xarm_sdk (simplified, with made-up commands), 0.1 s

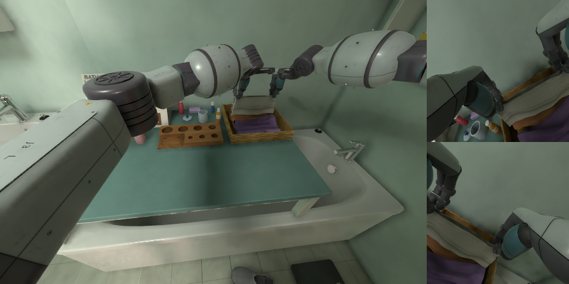R 993 -409 183, 20 0 -98, 98 1 20, 0, tips 20 46 153, 30 64 155, 6 63 154. L 992 -218 186, 20 1 -98, -98 -1 -20, 0, tips 22 -46 153, 30 -67 155, 6 -65 155. Base. Head -6 41. Camera 240 -8 527, 75 -7 -66, -10 -100 0
right.set_servo_cartesian([992.9, -409.3, 182.9, 168.3, 0.1, 90.6])
right.set_gripper_position(0)
right.move_thumb(19.9, 46.3, 153.3)
right.move_index(29.5, 64.4, 155.3)
right.move_middle(6.1, 62.8, 153.8)
left.set_servo_cartesian([991.9, -217.6, 186.5, -168.3, 0.2, -89.5])
left.set_gripper_position(0)
left.move_thumb(21.9, -46.3, 153.4)
left.move_index(30.0, -67.1, 155.2)
left.move_middle(6.1, -65.3, 154.6)
base.move(0.0, 0.0, 0.0)
head.move(-5.7, 41.4)

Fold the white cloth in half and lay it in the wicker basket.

right.set_servo_cartesian([992.8, -410.1, 183.1, 168.1, 0.2, 90.5])
right.move_thumb(25.8, 81.3, 137.9)
right.move_index(28.0, 40.7, 143.4)
right.move_middle(6.9, 53.4, 148.3)
left.set_servo_cartesian([992.0, -217.6, 185.5, -168.1, 0.2, -89.5])
left.move_thumb(25.7, -81.1, 137.7)
left.move_index(28.4, -43.2, 144.2)
left.move_middle(6.7, -53.9, 148.5)
